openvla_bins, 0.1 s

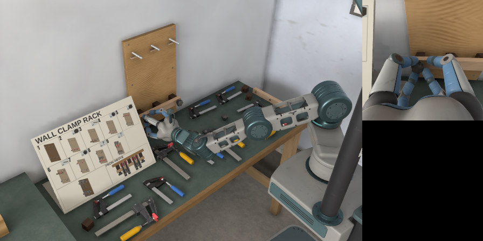R -136 -6 1644, -71 -37 59, 52 28 80, 19, tips 0 -27 159, 28 0 160, 0 10 152, -25 0 158. Base. Camera 1119, 0 -79 -61

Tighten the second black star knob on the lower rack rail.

128 128 127 128 128 125 31 128 125 128 133 128 129 128 130 128 123 128 129 128 128 128
